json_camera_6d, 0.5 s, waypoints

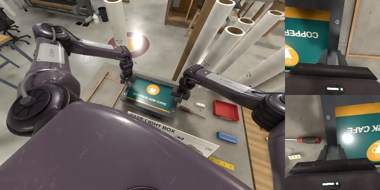R 247 37 704, 0 49 87, -93 -32 18, 32. L -102 -84 773, 0 49 87, -93 -32 18, 32. Base. Head 32 60. Camera 1593, 0 -49 -87
{"right": {"position": [0.247, 0.037, 0.704], "rotation": [-0.365, 0.810, -0.460, -0.931, -0.318, 0.179], "gripper": 0.032}, "left": {"position": [-0.102, -0.084, 0.773], "rotation": [-0.365, 0.810, -0.459, -0.931, -0.317, 0.180], "gripper": 0.032}, "base": [0.000, 0.000, 0.000], "head": [0.550, 1.049]}

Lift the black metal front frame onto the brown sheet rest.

{"right": {"position": [0.247, 0.029, 0.690], "rotation": [-0.365, 0.810, -0.460, -0.931, -0.318, 0.179], "gripper": 0.000}, "left": {"position": [-0.102, -0.091, 0.759], "rotation": [-0.366, 0.810, -0.459, -0.931, -0.321, 0.176], "gripper": 0.000}, "base": [0.000, 0.000, 0.000], "head": [0.548, 1.049]}
